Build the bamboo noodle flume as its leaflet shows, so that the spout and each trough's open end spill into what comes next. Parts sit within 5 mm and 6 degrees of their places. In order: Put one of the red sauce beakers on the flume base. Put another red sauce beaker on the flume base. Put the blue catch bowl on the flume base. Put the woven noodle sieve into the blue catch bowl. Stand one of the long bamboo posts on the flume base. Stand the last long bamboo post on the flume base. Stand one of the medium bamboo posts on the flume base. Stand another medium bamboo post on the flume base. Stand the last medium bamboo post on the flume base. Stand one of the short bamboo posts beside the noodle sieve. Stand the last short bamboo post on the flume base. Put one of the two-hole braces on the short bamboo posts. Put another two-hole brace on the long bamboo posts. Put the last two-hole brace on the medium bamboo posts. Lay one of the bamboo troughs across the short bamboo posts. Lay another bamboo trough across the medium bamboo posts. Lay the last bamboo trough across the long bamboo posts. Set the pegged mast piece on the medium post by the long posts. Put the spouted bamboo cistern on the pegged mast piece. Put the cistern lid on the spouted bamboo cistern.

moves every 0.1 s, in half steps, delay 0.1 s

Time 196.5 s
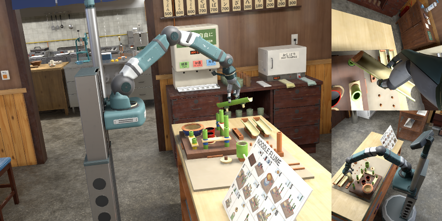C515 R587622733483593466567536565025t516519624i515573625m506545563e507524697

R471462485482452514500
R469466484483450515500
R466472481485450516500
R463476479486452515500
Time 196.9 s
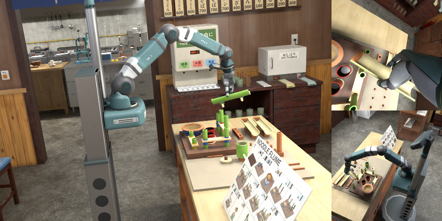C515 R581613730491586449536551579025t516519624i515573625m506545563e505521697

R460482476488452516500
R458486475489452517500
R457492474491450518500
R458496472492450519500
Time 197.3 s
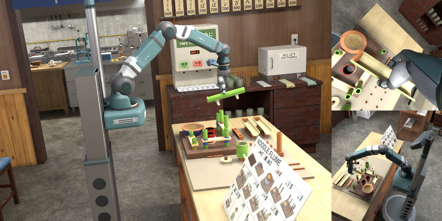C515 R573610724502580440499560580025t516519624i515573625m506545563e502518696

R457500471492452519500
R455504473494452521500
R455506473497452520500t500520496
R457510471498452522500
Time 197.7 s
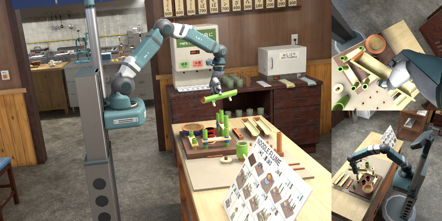C515 R564610718514579440462560570025t516519624i515573625m506545563e499514695

R455510470500452523500
R455512470502452524500
R455514467503454525500
R453514466506454525500
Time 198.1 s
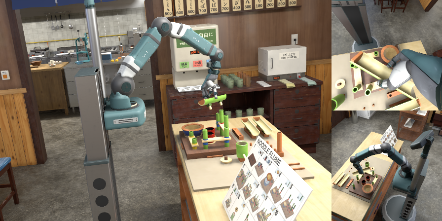C515 R554612711521582447430551550025t515519624i515573625m506545563e497512694

R453516466508454526500
R451520465509456527500
R448524462511458529500
R445530460512458530500
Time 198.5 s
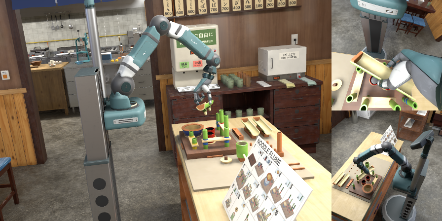C515 R544617704521589460409532524025t515519624i515573625m506545563e495510692

R442538457515460529500
R440550456518464529500
R448560462513474523500
R459564471507486513500
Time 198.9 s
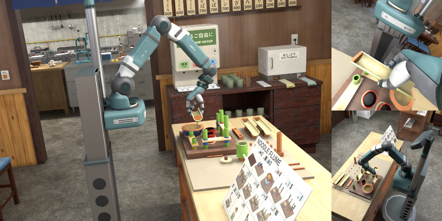C515 R531627695510596475401510499025t515519624i515573625m506545563e496510689

R475552483504496505500
R489534494
R497520498500500500500
R500512500
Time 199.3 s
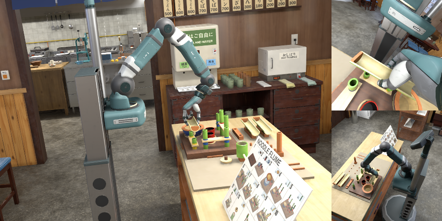C515 R526637692507597478400506496025t515519624i515573625m506545563e501514689

R500506500
hold
hold
hold
R500506497
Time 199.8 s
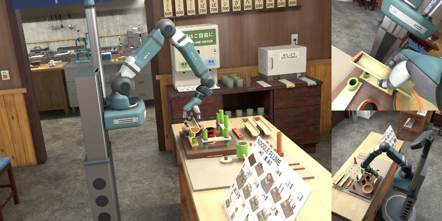C515 R526638692507597478400506496025t515519624i515573625m506545563e501515690

R498512496
R498516496
R498516499
R500518500
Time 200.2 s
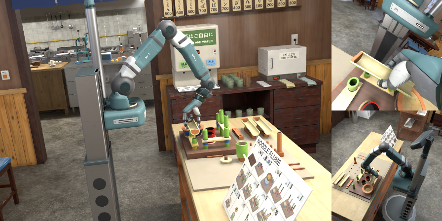C515 R526641691507597478400506496025t515519624i515573625m506545563e503516690

R500522500
R500522500
R500516500
R500508500
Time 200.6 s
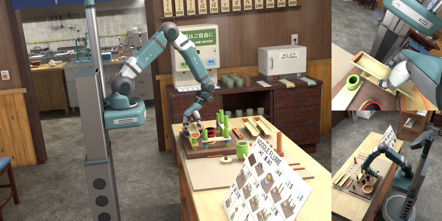C515 R526645692507597478400506496025t515519624i515573625m506545563e505519691

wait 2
Rt501515497i502484497
Rt501505499i501495499
Rt500499500i500501500
Rt500497500i500503500
Rt500495500i500505500
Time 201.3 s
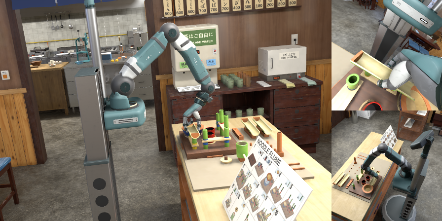C515 R526646692507597478400506496027t515518624i515575625m506545563e506519691

Rt500491500i500509500m500499505
Rt500494500i500507500m500499506
R498496499m500500506
R498484499m500500506
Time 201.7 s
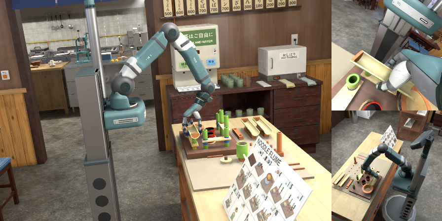C515 R526646692507597478400506496038t514510624i515583625m506544567e506519691

R501472498t501500500i501500500m500500506
R501472498
R500478500
hold
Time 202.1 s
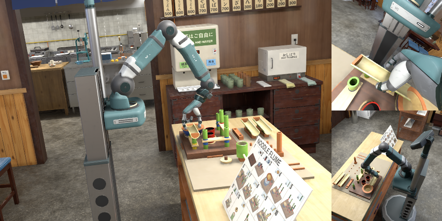C515 R526640691507597478400507496038t515510624i515583625m506544574e503516690

R500496500
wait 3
Rt500497501i501504501m500500506
Rt500490501i503509501m499504523
Rt500483500i505517500m499526544
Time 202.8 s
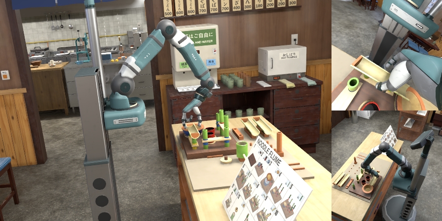C515 R526640691507597478400506496039t515510624i516584626m506544575e502516690

Rt500482498i506516499m500549543
Rt500487498i505511499m501558528
Ri504506498m502536508
Ri502503499m501520500
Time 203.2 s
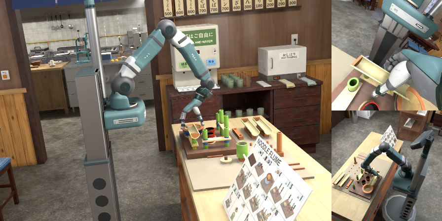C515 R526640691507597478400506496089t515491624i522603625m505586625e502516690

Rt500499500
hold
R500496500
R503482502
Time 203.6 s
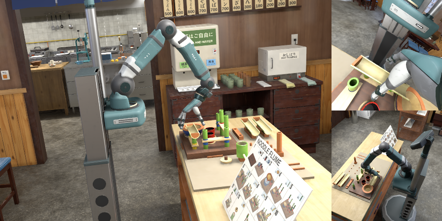C515 R526640691507597478400506496096t515488623i524604625m507606625e502516690

R511468506501500496500t500501500i500501500m500499500
R528466517502498494500
R546476526503498492500t500509502i500492501m500492501
R569494536503496490500t500514502i500486501m500487501
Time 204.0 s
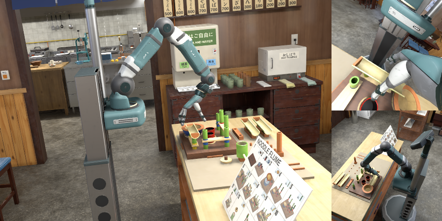C515 R529634693510597479401509495096t515488623i524605625m507606625e500513689

R585508538505498486500t500514501i500487500m500488500
R595516531508500483500i500490499m500489499
R600518522508502481500i500489500m500489500
R600518515509504479500i500487500m500488500
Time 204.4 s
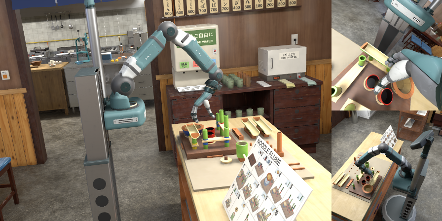C515 R546635701519597483402518495074t515502626i524590625m506592625e505519692

R601518510507504478500t500501498i500487500m500488500
R602516509508504476500t500508499i500488500m500488500
R603516507508504476500t500511500i500495500m500488500
R601518510508504476500t500511500i500495500m500495500
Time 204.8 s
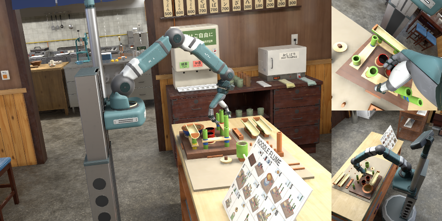C515 R569638704533594487406533499055t515506625i524575625m506577625e512527691

R599518519507502478500t500511500i500496500m500495500
R595518534507498478500t500511500
R585520551507494478500t500502500m500496500
R567518570506490479500t500508498i500495499m500494498
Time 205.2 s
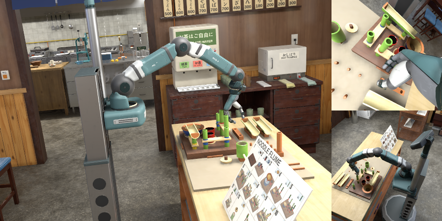C515 R591642709546588492412547503034t515520625i524569625m506570625e518539692

R550518585506488482500t500502500i500499500m500499500
R536522594505486484500t500509498i500497499m500497499
R524530592505486486500t500498501i500502501m500503501
R516540574503488492500t500500501i500502500
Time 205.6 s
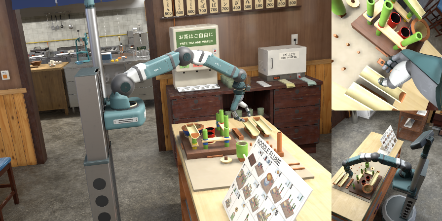C515 R603646726557582500418557498026t515525624i524566625m506566625e521552700

R510546549502492497500t500498501
R506538525
R502522507501498498500
R500510500
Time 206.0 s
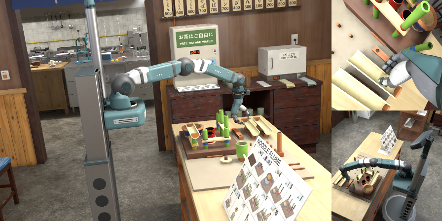C515 R605654738560580504420560494028t515525624i524568625m506568625e521565705

R500502500
hold
hold
R500510500
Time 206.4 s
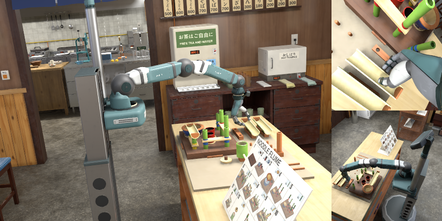C515 R605655738560580505420560494028t515525624i524568625m506568625e521566705

R500522500
R502530501
R500530500
R500524500
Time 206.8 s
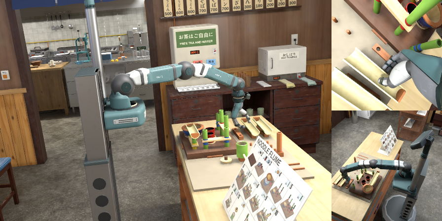C515 R606660738560580505420560494028t515525624i524568625m506568625e522569705

R500518500
R500510500
hold
hold
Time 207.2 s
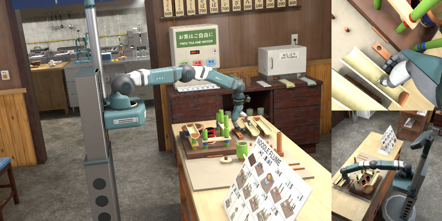C515 R606663738560580505420560494028t515525624i524568625m506568625e522573705

Rt500506500i500496500m500495500
hold
Rm500495500
Rt500505500i500496500m500495500
Rt500504500i500496500m500495500
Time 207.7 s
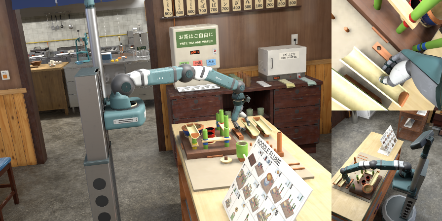C515 R605663738560580505420560494019t515531624i524565625m506564625e522573705

Rt500504500m500495500
Rt500504500i500496500m500495500
Rt500505500i500496500m500495500
Rt500505500i500496500m500495500
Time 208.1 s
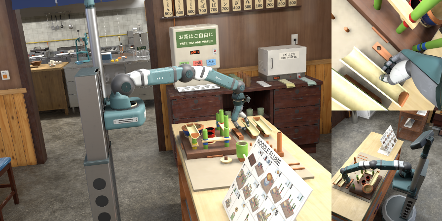C515 R605663738560580505420560494009t516535624i524560625m506558625e522573705

Rt500505500i500496500m500494500
Rt499500500i500496501
Ri500496500m500500499
Rt500500499i500495500
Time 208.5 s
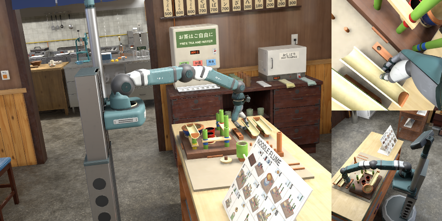C515 R605663738560580505420560494002t515538625i524556626m507553627e522573705

Rt501511497i499497499m499495498
Rt502519494i498495497m499490496
Rt502524491i498492495m499488495
Rt502522492
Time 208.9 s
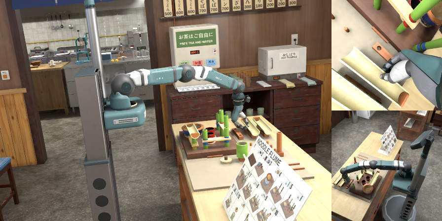C515 R605663738560580505420560494000t515539625i524554626m506553626e522573705

R500496500t502520492i498491496
R500484500
R500470500m498488494
R500456497500504500500
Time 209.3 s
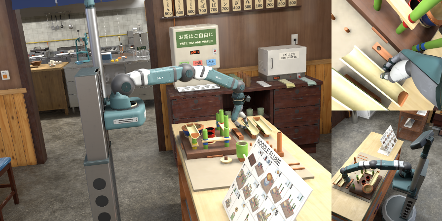C515 R605662738560580505420560494000t516540625i524554625m507553626e522571705

R497446490500510500500
R497440472500520500500
R493438454500530500500
R490448441500536500500
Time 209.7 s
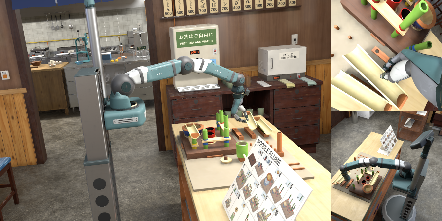C515 R605651736560580500420560500000t516540625i523554625m505552626e521561704

R488460437500538500500
R484466439499538502500
R479468443499538502500
R475470448500538500500
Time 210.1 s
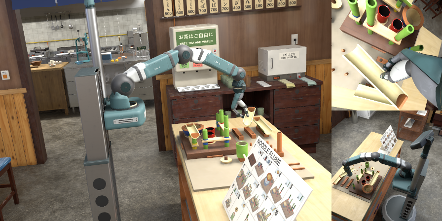C515 R602642722558580484423560522000t516540625i523554625m505552626e520546698

R471470452500538500500
R468470453499538502500
R467470454499538502500t501520492i498491497m500488493
R466470459500538500500
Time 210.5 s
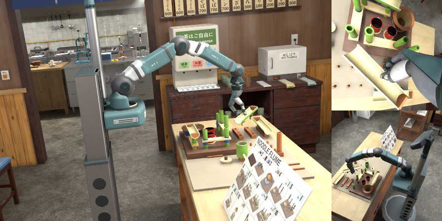C515 R596635710551580468433560543000t516540625i523554625m505552626e516535693

R464468459500538500500
R462468461499538502500
R462470461499538502500
R461470462499538502500
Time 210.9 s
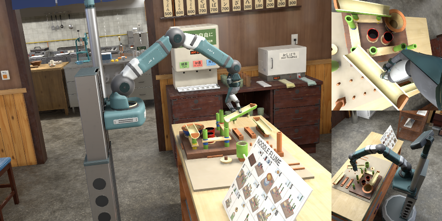C515 R588628701540580455448560560000t515540625i523555626m505552626e511525688

R458468462500538500500
R453466463500538500500
R445466463499538502500
R436466468499538502500
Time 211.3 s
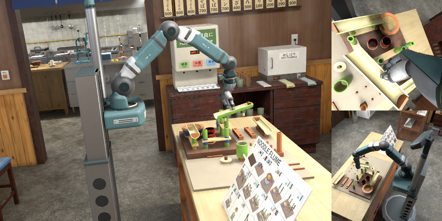C515 R578622692526580445467560573000t515540625i523555626m505552626e504516683

R431468474500536500500
R433482478500530500500t500519492m500488493
R442504483499524502500
R459534491500516503500
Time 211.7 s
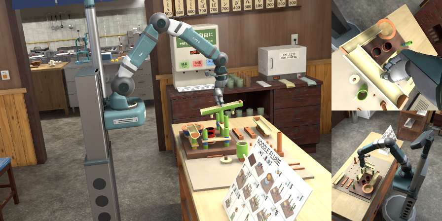C515 R563616686511580441487560579000t516540625i523555625m506552626e494506679

R474556495499510502500
R485552496499506502500
R494536498
R500522500
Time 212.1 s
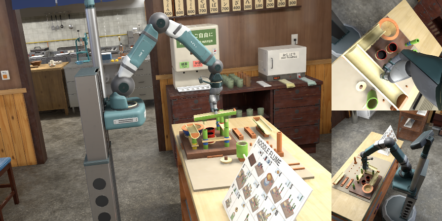C515 R556625684504580440494560580000t516539625i523554625m509552625e495507679

R499514502
hold
R500502500
hold
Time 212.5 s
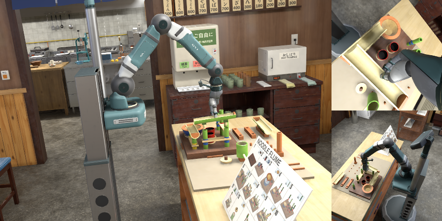C515 R556629684504580440494560580000t516539625i523554625m509552625e497508679

Rt499520492i499493497
hold
R500498500500498500500
R500500500500496500500
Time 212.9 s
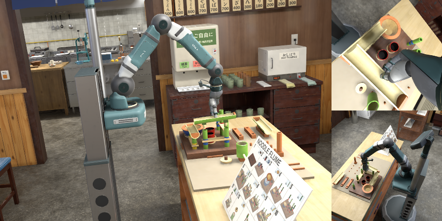C515 R556629684504580440493560580000t516539625i524554625m509552625e497508679

R500502500499492502500
R499504502500490503500
R500504503500490503500
R500506503500492503500
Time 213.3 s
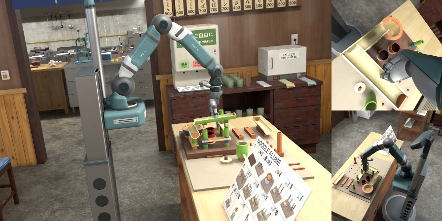C515 R556629684507580440488560579000t516539625i524554625m509552625e497509680

R500510500t500520492m496487492
R498516499
R498520499
R500522500
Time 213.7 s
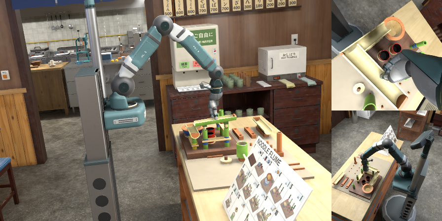C515 R556632684508580440485560578000t516539625i524554625m509551625e499510680

R500520500
R500518500500498500500
R500510500
R500502500500500500500
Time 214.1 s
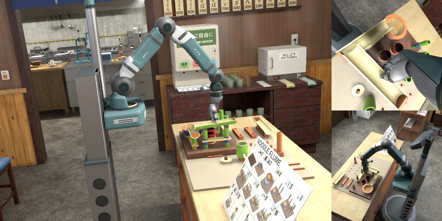C515 R556636684508580440485560578000t516539625i524554625m509551625e501512681

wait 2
Rt500516494i499496498m497489494
R500498500t500505498i500499499m499497498
Rt500499500i500501500m500501500
Rt500497500i500503500m500503500
